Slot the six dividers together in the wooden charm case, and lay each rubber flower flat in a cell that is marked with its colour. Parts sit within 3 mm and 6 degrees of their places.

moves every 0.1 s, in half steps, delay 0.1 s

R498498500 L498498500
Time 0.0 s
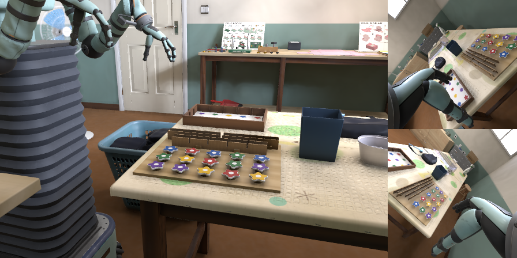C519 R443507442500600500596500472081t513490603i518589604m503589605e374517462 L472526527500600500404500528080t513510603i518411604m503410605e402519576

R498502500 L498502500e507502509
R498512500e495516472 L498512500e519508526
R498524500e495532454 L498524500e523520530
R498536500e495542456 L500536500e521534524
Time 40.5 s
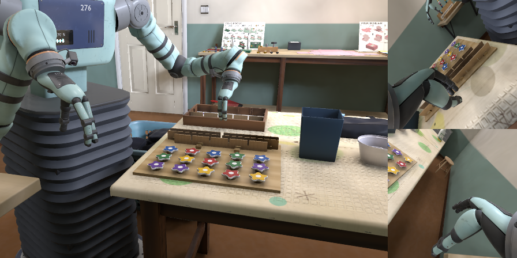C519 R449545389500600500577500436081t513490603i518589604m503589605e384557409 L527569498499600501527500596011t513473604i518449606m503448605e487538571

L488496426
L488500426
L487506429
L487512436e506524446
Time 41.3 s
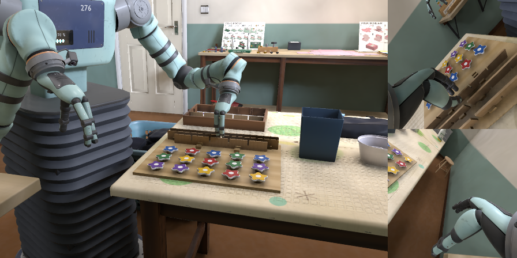C519 R449545389500600500577500436081t513490603i518589604m503589605e384557409 L522574470499600501526500596011t513473604i518449606m503448605e492546551

hold
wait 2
L498498501
L498504501
L498508501
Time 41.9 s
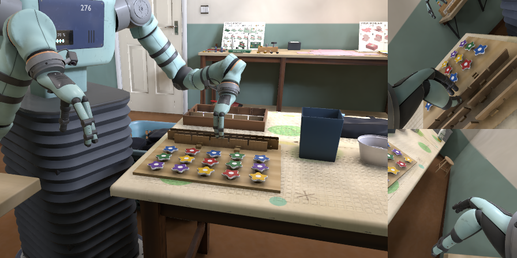C519 R449545389500600500577500436081t513490603i518589604m503589605e384557409 L522574470500600500526500596011t513473604i518449606m503448605e492547551

L497508499
L497508499
L497508499
L497508499
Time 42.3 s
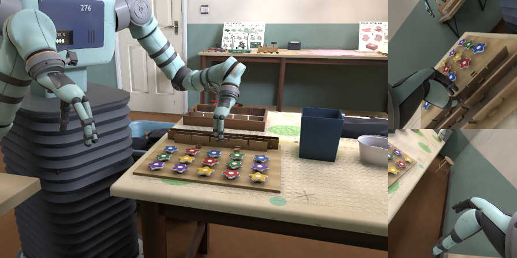C519 R449545389500600500577500436081t513490603i518589604m503589605e384557409 L522577470500600500526500596011t513473604i518449606m503448605e491548551

L497508502
L497506502498500501500
L498502501
hold
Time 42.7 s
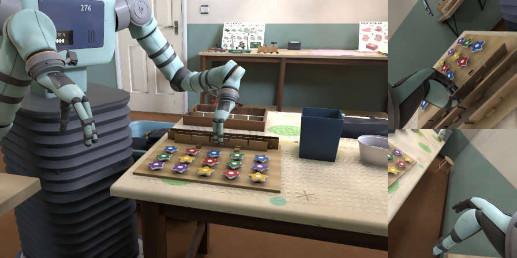C519 R449545389500600500577500436081t513490603i518589604m503589605e384557409 L521579470499600500526500596011t513473604i518449606m503448605e490548551

hold
Lt500498501i500505500m500504500
Lt500496501i500506500m500505500
Lt500495500i500507500m500506500
Lt500494500i500506500m500506500
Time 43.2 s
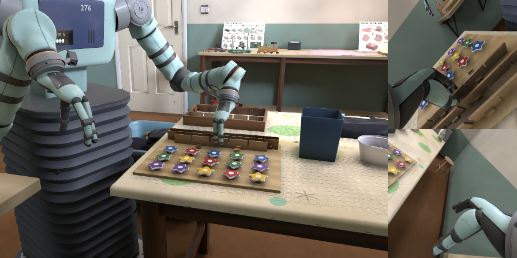C519 R449545389500600500577500436081t513490603i518589604m503589605e384557409 L521579470499600500526501596007t513471605i518452606m503451606e490548551

Lt500494500m500505500
Lt501491497i499508497m500502498
Lt503476488i498515492m501506495
Lt505465478i498522487m501510493
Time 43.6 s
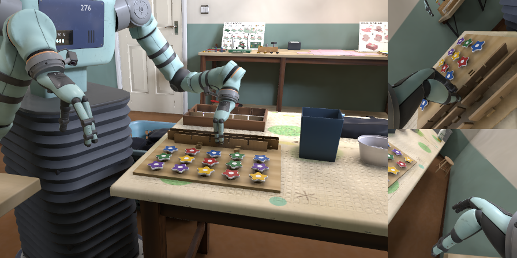C519 R449545389500600500577500436081t513490603i518589604m503589605e384557409 L521579470499600500526501596000t513468605i518457606m503456605e490548551

Lt505464477i497524485m501510494
Lt505466478m500511494
Lt505467479i497525485
Lt501490496i499509495m498502499
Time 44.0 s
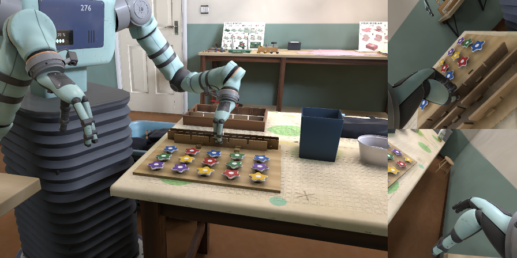C519 R449545389500600500577500436081t513490603i518589604m503589605e384557409 L522579470499600500526501596000t514465604i518457606m508456604e490548551

Lt499504501i499491501m498500500
Lt499505502m497500500
Li498491500
Lt499501501i500500499m500502499
